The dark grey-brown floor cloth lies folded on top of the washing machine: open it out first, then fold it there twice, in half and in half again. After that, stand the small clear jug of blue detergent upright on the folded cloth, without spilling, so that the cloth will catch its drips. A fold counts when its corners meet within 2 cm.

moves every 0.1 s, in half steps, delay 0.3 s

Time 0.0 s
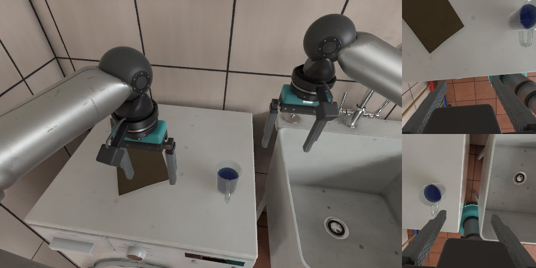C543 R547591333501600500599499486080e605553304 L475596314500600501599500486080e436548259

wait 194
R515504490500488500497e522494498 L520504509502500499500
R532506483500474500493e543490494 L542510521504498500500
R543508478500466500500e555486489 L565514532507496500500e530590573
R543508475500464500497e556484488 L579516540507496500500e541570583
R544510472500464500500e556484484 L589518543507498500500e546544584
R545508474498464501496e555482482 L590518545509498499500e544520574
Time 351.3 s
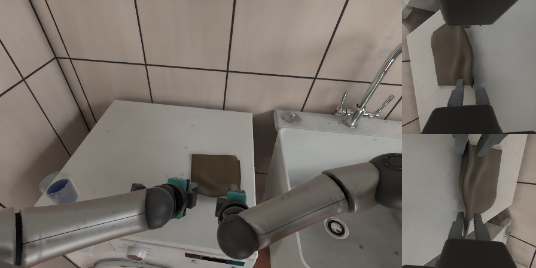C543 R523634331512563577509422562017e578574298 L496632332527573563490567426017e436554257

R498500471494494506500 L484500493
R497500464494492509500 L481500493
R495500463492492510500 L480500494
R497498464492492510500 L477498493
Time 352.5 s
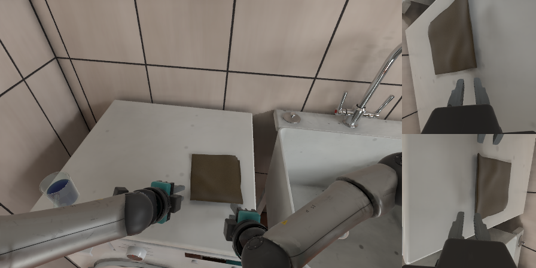C543 R521633316496571570510430571017e584574300 L488632330527573563490567426017e435548251

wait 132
R503480501489498502500 L491494501494496502500
R505462504478498507497 L483490503485492502500
R505460516476504510500 L480488506479492501500
R502470529477512517495 L477488505479490501500
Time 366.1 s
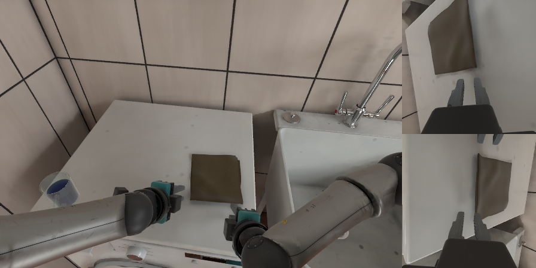C543 R521633316496571570510431571017e584575300 L488632330527573563490567426017e435548251

R501482542480518517500 L474488504479490501500
R503488550483522518500 L475488506478490499506
R502490553483524518500 L472490508477490498500
R501490551482524521496 L470492509478490495509
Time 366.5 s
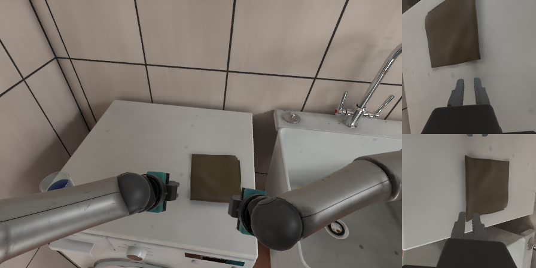C543 R522626319492582557518445581011e592571302 L483630330522581554494557418017e436545252

R501492551482524521500 L469494510480488494500
R501496551484522520500 L467496511480488494507
R500502552485522517500 L464496511479490492500
R499508555485524517500 L464496511479490492506
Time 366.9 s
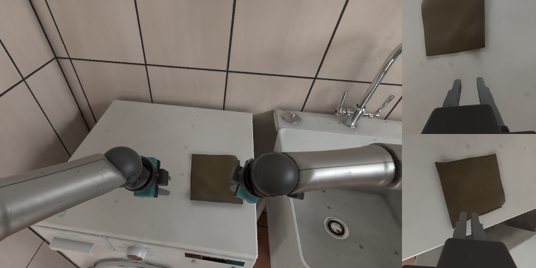C543 R522623330489587547539460583005e597572302 L477627332520589542501542409028e436545253

R497514559486526518500 L465496512480490494500
R498522560486526518500 L465496512480490494506
R498528560485526517500e477506498 L466496510480490494500
R496532561486526516500e470504498 L466496510480490494503
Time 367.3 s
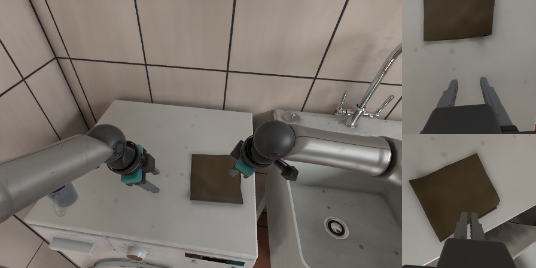C543 R522623341484591538558477578005e598573301 L470626334522593529511527404041e436548256

R496528550490522514500 L473498510482492495500
R497522537492518510500 L481498507488494496500
R499510522496510505500 L489498502494496499500
hold
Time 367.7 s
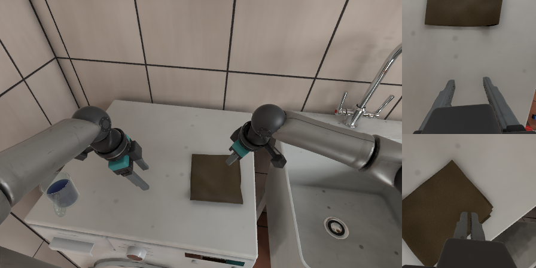C543 R522629355479593532574494567005e592575300 L463625336526595516518511402050e437554261

hold
hold
hold
hold
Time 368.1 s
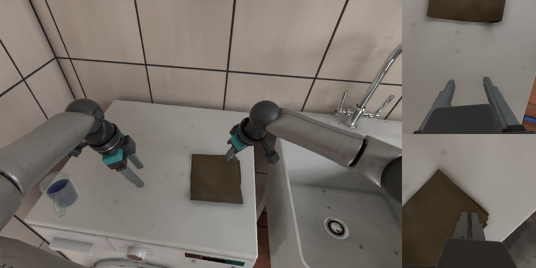C543 R521632360478593530580500560005e588575300 L460625337527596511522505402050e438557264

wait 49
R500508500 L500500500500500500510
R500514500 L500500500500500500520
R500518500
R500516500 L500500500500500500521
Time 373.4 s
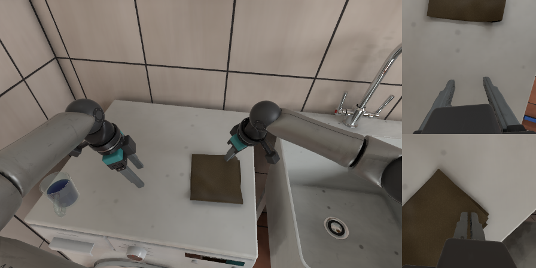C543 R521632360478593530580500560005e589575300 L460625337527596511522505403050e438557264

R500516500
R500516500
hold
R500504500500500500497
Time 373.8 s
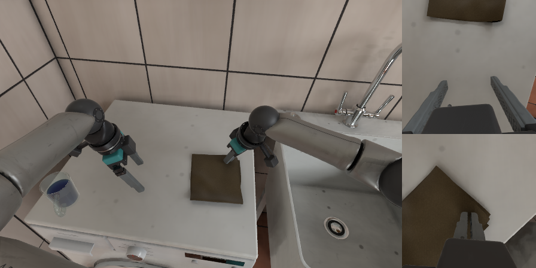C543 R521635360478593530580500560005e588577299 L460625337527596511522505403080e438557264

hold
R499504498500500500506
hold
R500504500
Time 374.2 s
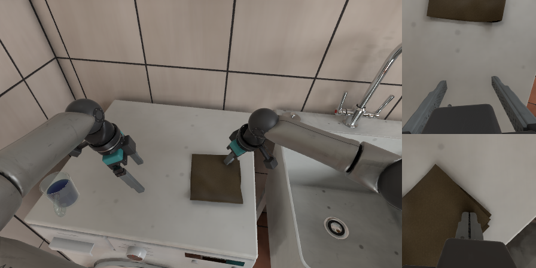C543 R521637360478593530580500560000e588578299 L460625337527596511522505403080e438557264

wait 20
R502502499
R503502498
R505502497
R507502493
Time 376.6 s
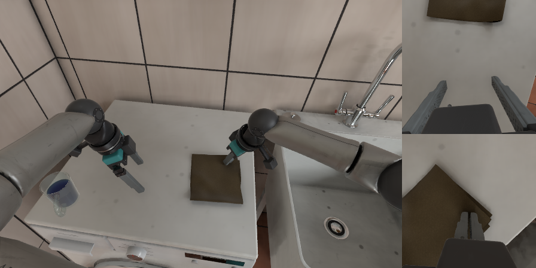C543 R521637360477593530580500560004e588578299 L460625337527596511522505403080e438557264

R507502493
R507502493
R506502494
R506502494
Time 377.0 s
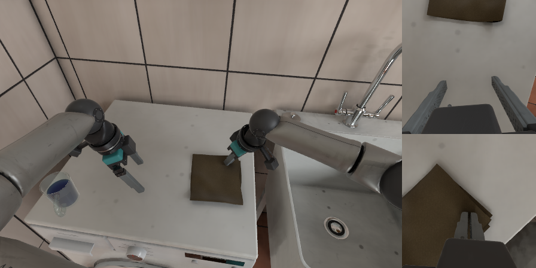C543 R522637359477593530580500560004e589578299 L460625337527596511522505403080e438557264

hold
hold
hold
hold
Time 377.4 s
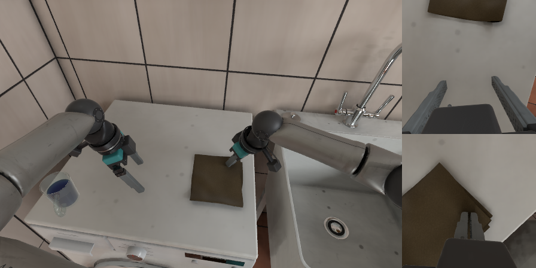C543 R523637358477593530580500560004e592579299 L460625337527596511522505403080e438557264

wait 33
R501490502
R500478504500504500500
R501480509504516502500
R502490511506528501500
R505496511506534501500
